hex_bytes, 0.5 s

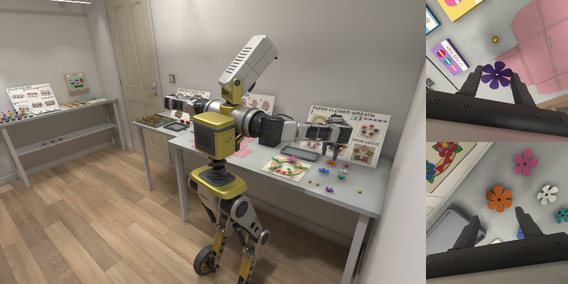R 631 618 1143, -1 100 0, 34 0 -94, 66. L -128 589 1634, 0 100 0, 16 0 -99, 52. Base. Camera 672, -2 40 91, 100 4 0

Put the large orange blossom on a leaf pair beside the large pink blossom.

8A884E8748047F68FF66F8008008008008008009E6800800800
